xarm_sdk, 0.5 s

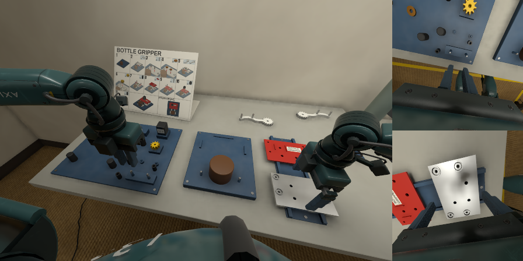R 390 -235 874, 1 0 -100, -100 -3 -1, 110. L 317 245 947, 0 -1 -100, 1 -100 1, 22. Base. Head 12 42. Camera 111 18 1279, 73 15 -67, 21 -98 0
right.set_servo_cartesian([389.7, -234.8, 874.1, -179.5, -0.2, -88.0])
right.set_gripper_position(850)
left.set_servo_cartesian([317.3, 245.3, 946.9, 179.7, -0.2, 0.6])
left.set_gripper_position(168)
base.move(0.0, 0.0, 0.0)
head.move(12.0, 42.0)

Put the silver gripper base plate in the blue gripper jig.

right.set_servo_cartesian([389.6, -236.0, 873.0, -179.5, -0.2, -88.2])
left.set_servo_cartesian([314.3, 251.4, 937.7, 180.2, -0.5, 1.0])
base.move(-0.2, 0.2, 0.0)
